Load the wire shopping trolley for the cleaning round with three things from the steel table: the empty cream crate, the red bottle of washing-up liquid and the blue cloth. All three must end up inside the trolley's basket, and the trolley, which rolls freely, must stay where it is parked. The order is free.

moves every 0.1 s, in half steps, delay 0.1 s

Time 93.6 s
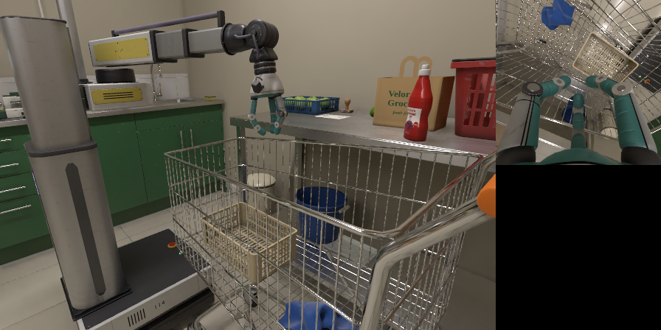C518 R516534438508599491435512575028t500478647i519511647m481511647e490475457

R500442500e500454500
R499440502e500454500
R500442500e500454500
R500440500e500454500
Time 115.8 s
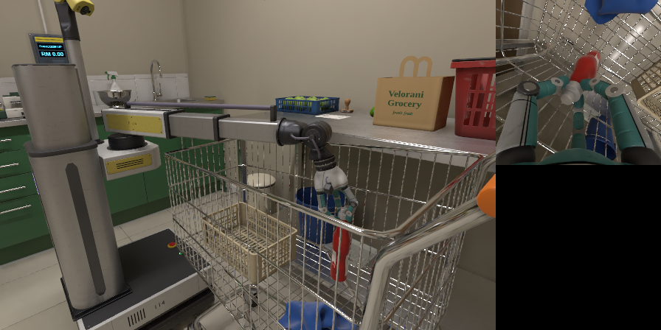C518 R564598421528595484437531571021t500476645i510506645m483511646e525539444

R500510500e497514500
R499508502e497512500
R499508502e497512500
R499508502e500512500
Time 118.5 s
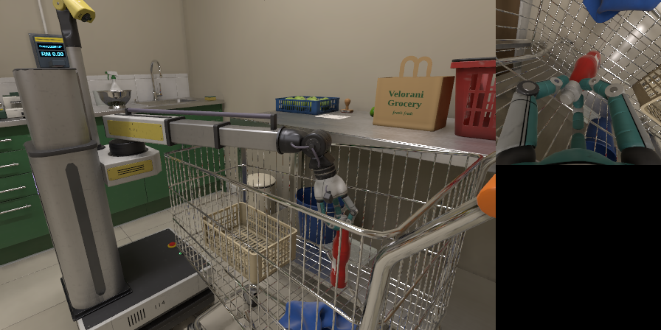C518 R564603421528595484437531571021t500475645i510504645m483509646e525545444

hold
hold
R500498500500500500500
hold
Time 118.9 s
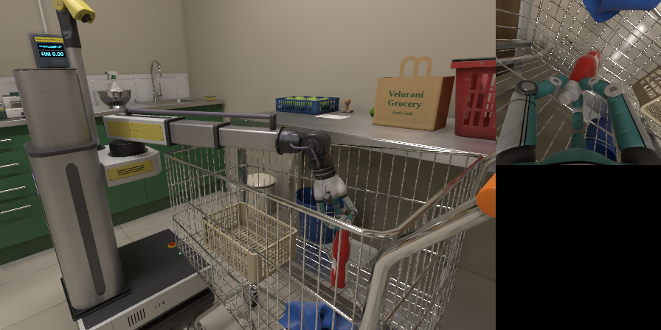C518 R564604422528595484437531571022t500474645i510503645m483508645e525546444

hold
hold
R500496500
hold
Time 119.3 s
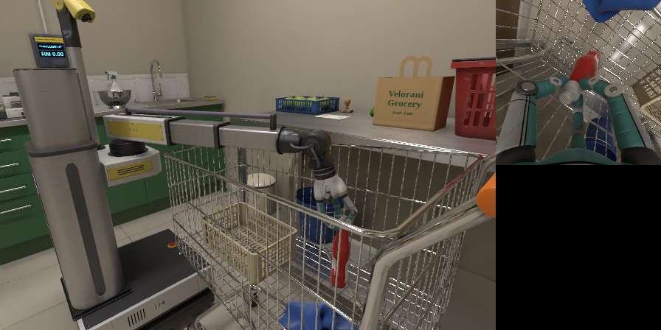C518 R564604422528595484437531571022t500474645i510504645m483509645e525545444

hold
hold
hold
Rt499531483i488486490m528473472
Rt499525488i494489494m523477480
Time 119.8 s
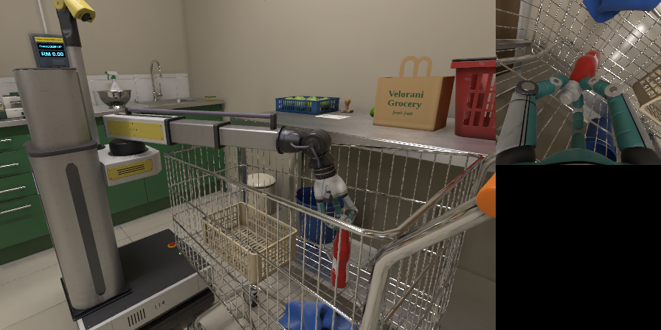C518 R564603421528595484437531571022t500474645i511504645m483509645e525545444

R499502502t499514494i496494497m514488491
Rt500501500i499499500m501498500
Rt500499500i499500500m499499500
R500500500i500500499m499499500
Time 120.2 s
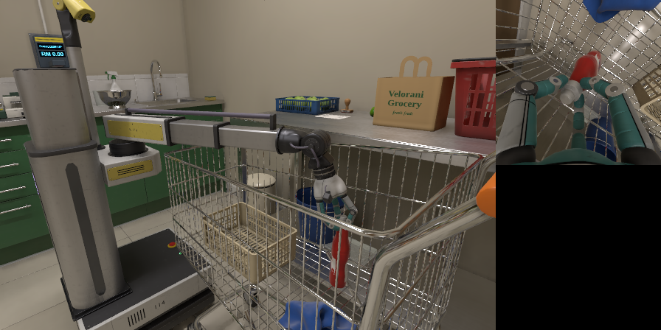C518 R564603422528594484437531571024t500473646i512504646m483511646e525545444

hold
Rm500499499
Rt500498500i502501500m497500500
Rt500497499i503501500m496500499
Rm496500499
Rt500499500i501501500m498500500
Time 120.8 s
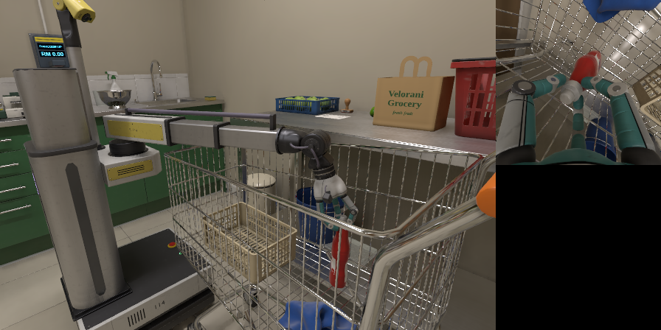C518 R564603422528594484437531571030t500470645i514506645m480511645e525545444

Rt500497501i505504501m495503501
Ri508507501m495504501
Rt500498501i511508501
Rt500500501
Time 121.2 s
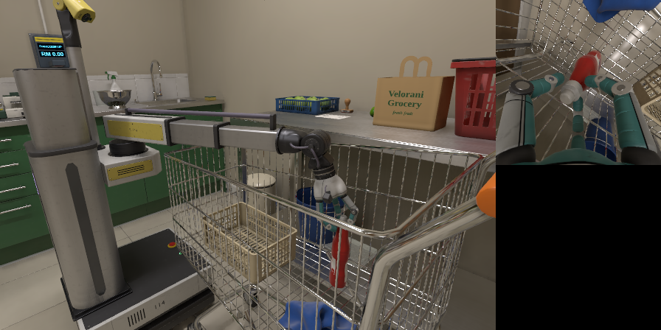C518 R564603422528594484437531571041t500467646i520511646m475514646e525545444

Rt500498500i507505500m497502500
Rt500499500
Rt500497500i504503500m496502500
Ri503502500m496502500
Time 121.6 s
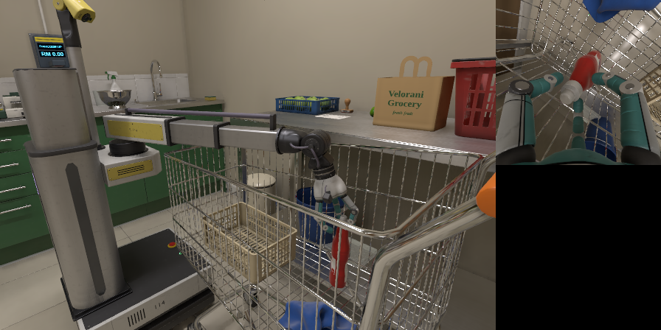C518 R564603422528594484437531571051t500465646i528516646m472516646e525545444

Rt500497500i503502500m496502500
Rt500497500i504502500m496502500
hold
hold
